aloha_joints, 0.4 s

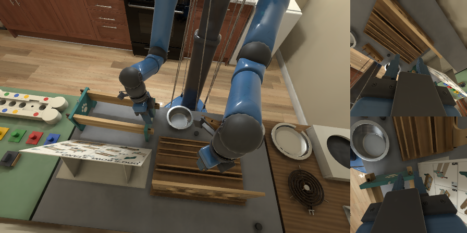R joints 0 22 98 19 -112 -92, 568 -148 199, 11 30 -95, 98 15 16, 28. L joints -8 70 37 1 -108 50, 734 114 347, -3 -2 -100, 66 -75 -1, 46. Torso joints 796. Base. Camera 902 14 833, -51 -7 -86, -27 96 8
[-0.146, 1.214, 0.640, 0.023, -1.882, 0.874, 0.49, -0.005, 0.381, 1.705, 0.324, -1.952, -1.598, 0.30, 0.796, 0.000, 0.000, 0.000]

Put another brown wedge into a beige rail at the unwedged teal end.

[-0.148, 1.212, 0.644, 0.021, -1.883, 0.875, 0.49, -0.180, 0.375, 1.657, 0.316, -1.946, -1.739, 0.30, 0.796, 0.000, 0.000, 0.000]
